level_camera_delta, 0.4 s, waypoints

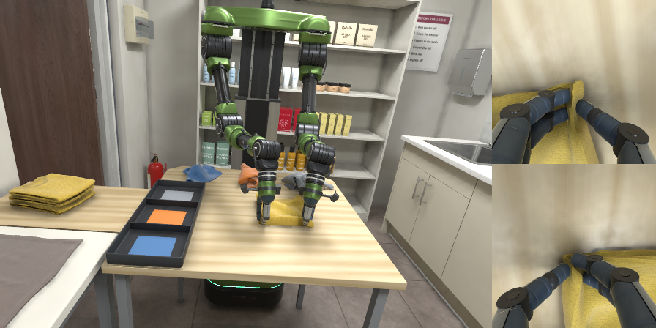R 98 512 881, 0 99 14, -13 -14 98, 6, tips 0 -12 146, 12 5 148, -12 16 147. L 248 511 882, 0 99 14, -30 14 -94, 3, tips 0 9 146, 12 -11 147, -12 -11 147. Base. Camera 534, 3 34 94, 100 -8 0

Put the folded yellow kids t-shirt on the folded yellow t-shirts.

R501490504500500500494t500526486i500479488m500479491 L500491504500500500497t500474485i500522490m500521490 B500500500
